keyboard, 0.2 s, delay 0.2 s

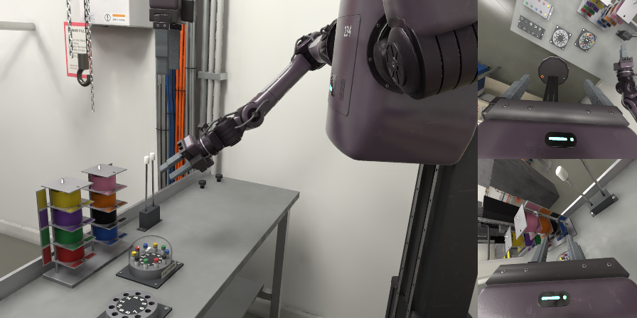R -179 388 1120, -79 61 0, 51 66 56, 36. L -125 61 770, 0 100 0, 1 0 100, 110. Base. Camera 1424, 2 29 96, 100 -6 0

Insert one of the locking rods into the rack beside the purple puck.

R> a6 r12 w25 k13 e15 l2
